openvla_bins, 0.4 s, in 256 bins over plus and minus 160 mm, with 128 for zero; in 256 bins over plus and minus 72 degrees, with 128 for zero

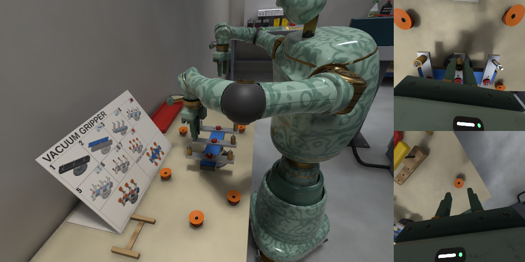R 142 -324 1161, 7 83 56, 63 -47 62, 38. L -5 8 802, 6 82 57, 42 -54 73, 17. Base. Camera 566, -7 -83 -55

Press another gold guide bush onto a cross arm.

128 128 128 128 128 128 87 129 141 137 128 128 128 0 128 128 128
